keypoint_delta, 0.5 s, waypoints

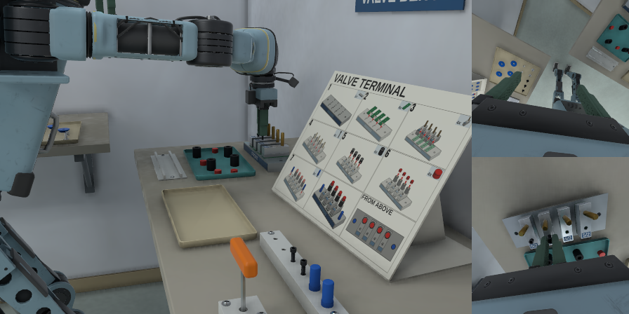R 71 303 1301, 0 100 -3, 26 -2 -97, 9. L -385 -9 1492, 0 100 0, 50 0 -87, 110. Base. Camera 381, 0 28 96, 100 1 0

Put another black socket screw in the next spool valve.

R500512499502500491497501508 L500500500
